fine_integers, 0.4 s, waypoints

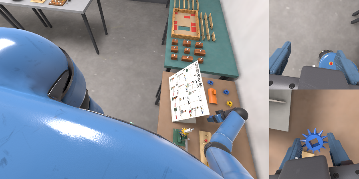R 554 -358 875, 8 9 -99, 75 -66 0, 56. L 183 517 1058, 40 15 -91, 34 -94 0, 94. Base. Camera 85 32 1747, 39 23 -89, 51 -86 0
55365,-35766,87549,-28108,-12807,-1772,5556,18290,51719,105757,-29489,-5231,-6511,9400,0,0,0

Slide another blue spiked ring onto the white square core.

47999,-37990,95884,-29421,-9834,-1842,4973,18236,51728,105770,-29490,-5233,-6522,9400,-6,-10,-3
